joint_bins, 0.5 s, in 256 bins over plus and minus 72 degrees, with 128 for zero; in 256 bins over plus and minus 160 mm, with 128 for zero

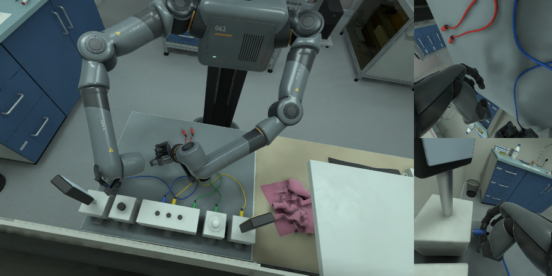R joints 70 62 -91 71 -117 82 -27, 593 -411 26, 29 -9 -95, -42 -91 -4, 1, tips 17 33 107, 25 55 108, 6 45 62, -14 43 56. L joints 62 8 -71 53 -67 56 -5, 482 -267 71, 24 -88 -40, 83 -4 56, 11, tips 17 -27 107, 26 -66 109, 6 -44 75, -13 -40 66. Torso joints 679. Base. Camera 782 -77 793, -51 1 -86, -10 99 7

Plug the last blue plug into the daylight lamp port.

128 125 129 123 128 128 125 0 128 129 128 128 127 128 128 128 128 128 128 128 128 128 128 127 128 128 128 31 128 128 128 128 128 128 128 128 128 128 128 128 128 128 128 128
